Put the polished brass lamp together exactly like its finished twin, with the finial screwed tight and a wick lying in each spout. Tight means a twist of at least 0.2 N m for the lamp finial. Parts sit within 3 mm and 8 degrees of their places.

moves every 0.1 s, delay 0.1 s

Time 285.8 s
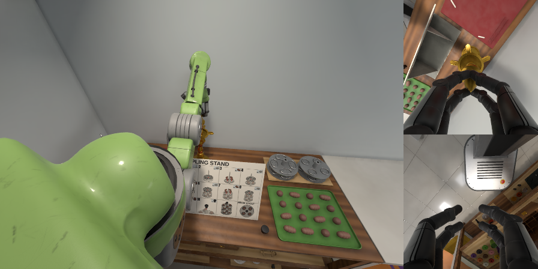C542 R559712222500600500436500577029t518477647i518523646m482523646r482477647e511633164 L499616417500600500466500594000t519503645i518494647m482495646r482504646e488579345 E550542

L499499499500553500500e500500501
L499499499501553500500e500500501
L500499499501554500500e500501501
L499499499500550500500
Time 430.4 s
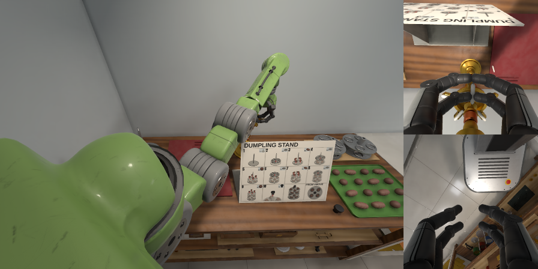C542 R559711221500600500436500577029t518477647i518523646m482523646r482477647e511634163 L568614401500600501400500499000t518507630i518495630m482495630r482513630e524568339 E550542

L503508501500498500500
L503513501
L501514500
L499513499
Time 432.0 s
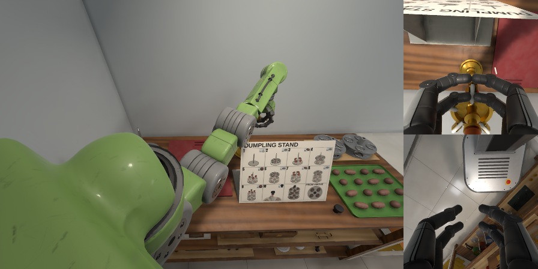C542 R559711221500600500436500577029t518477647i518523646m482523646r482477647e511634163 L569621402500600500400500497000t518509630i518493630m482493630r482513629e525573340 E550542

Lm500492501r500503501
hold
Lm500499500
hold
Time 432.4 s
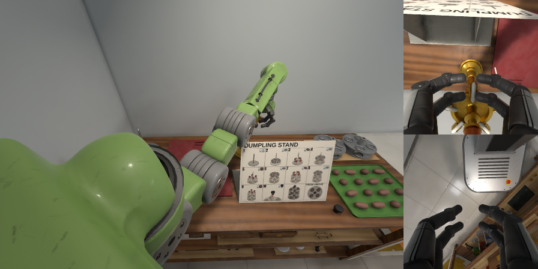C542 R559711221500600500436500577029t518477647i518523646m482523646r482477647e511634163 L569621402500600500400500497015t518516631i518485631m482484631r482515630e525573340 E550542

L500494499
L499486499
L491480496502501500500
L479479492504504500500
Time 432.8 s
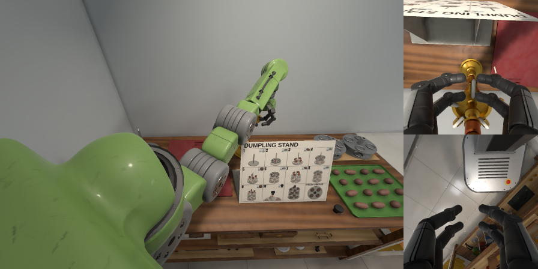C542 R559711221500600500436500577029t518477647i518523646m482523646r482477647e511634163 L569618402500600501400500497016t518516631i518484631m482484631r482516630e525571340 E550542

L464484488506507499500
L452490486508508499500
L443500486508507499500
L439509489507505499500e461532472
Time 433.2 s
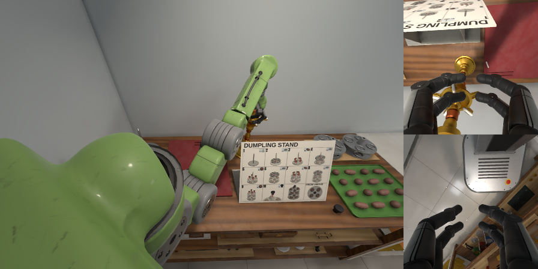C542 R559711221500600500436500577029t518477647i518523646m482523646r482477647e511634163 L553612398502599512400502507016t518516631i518484631m482484631r482516630e515578332 E550542

Re500502500 L441521494505501498500e462533476
L447533500503496498500
L458544507500492498500
L472554513496489498500
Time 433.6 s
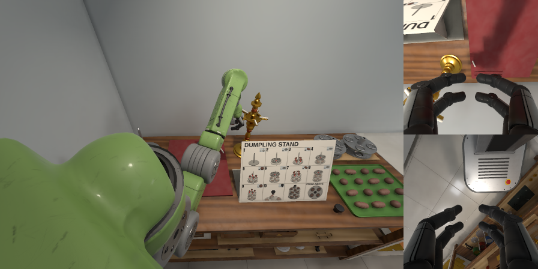C542 R560710222500600500436500577029t518477647i518523646m482523646r482477647e511633164 L531622397506598519400505506016t518516631i518484631m482484631r482516630e500592322 E550542

L486559517494486498500
L497561519494485498500
L506560520494485498500
L512558520494485497500
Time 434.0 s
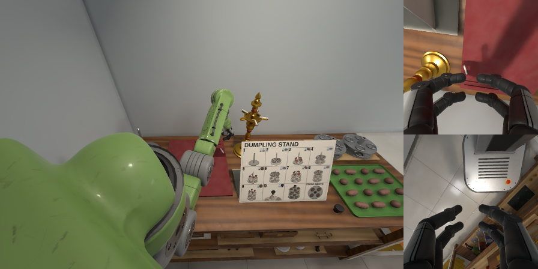C542 R560710221500600500436500577029t518477647i518523646m482523646r482477647e511633163 L526647404506599511401508486016t518516631i518484631m482484631r482516630e496603325 E550542

L515552518495486497500
L515545515497489497500
L514535511498492497500
L511524506499494498500
